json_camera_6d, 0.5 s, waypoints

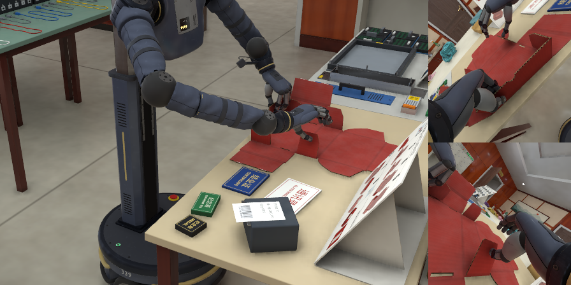R 308 -41 1707, 60 53 60, 58 -81 13, 51, tips 15 14 125, 21 79 126, 4 80 125, -12 80 121, -28 82 110. L 208 -108 1910, -1 89 45, -72 -32 62, 0, tips 16 -39 124, 21 -52 126, 3 -49 123, -13 -46 121, -28 -49 110. Base. Camera 1624, 1 -89 -46
{"right": {"position": [0.308, -0.041, 1.707], "rotation": [-0.551, -0.268, 0.790, 0.578, -0.805, 0.130], "gripper": 0.051, "thumb": [0.015, 0.014, 0.125], "index": [0.021, 0.079, 0.126], "middle": [0.004, 0.080, 0.125], "ring": [-0.012, 0.080, 0.121], "little": [-0.028, 0.082, 0.110]}, "left": {"position": [0.208, -0.108, 1.910], "rotation": [-0.698, 0.319, -0.641, -0.716, -0.322, 0.619], "gripper": 0.000, "thumb": [0.016, -0.039, 0.124], "index": [0.021, -0.052, 0.126], "middle": [0.003, -0.049, 0.123], "ring": [-0.013, -0.046, 0.121], "little": [-0.028, -0.049, 0.110]}, "base": [0.000, 0.000, 0.000]}

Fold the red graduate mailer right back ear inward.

{"right": {"position": [0.325, -0.029, 1.742], "rotation": [-0.555, -0.268, 0.787, 0.592, -0.793, 0.147], "gripper": 0.048, "thumb": [0.015, 0.016, 0.125], "index": [0.021, 0.080, 0.125], "middle": [0.004, 0.079, 0.125], "ring": [-0.013, 0.079, 0.121], "little": [-0.028, 0.082, 0.110]}, "left": {"position": [0.208, -0.103, 1.913], "rotation": [-0.699, 0.318, -0.640, -0.715, -0.330, 0.617], "gripper": 0.001, "thumb": [0.016, -0.069, 0.109], "index": [0.019, -0.027, 0.113], "middle": [0.004, -0.045, 0.121], "ring": [-0.012, -0.043, 0.119], "little": [-0.028, -0.049, 0.110]}, "base": [0.000, 0.000, 0.000]}
